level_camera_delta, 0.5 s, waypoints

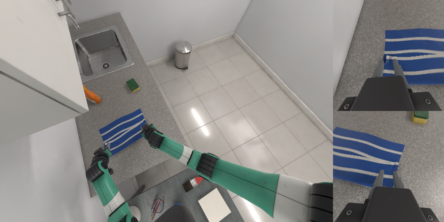R -141 735 182, -40 80 44, 75 0 67, 25. L -362 736 58, -34 82 46, 81 0 59, 25. Base. Head -37 69. Camera 943, 0 93 36, 100 0 0

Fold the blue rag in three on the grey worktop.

R504501493504512503500 L489501483499501500500 B500500500
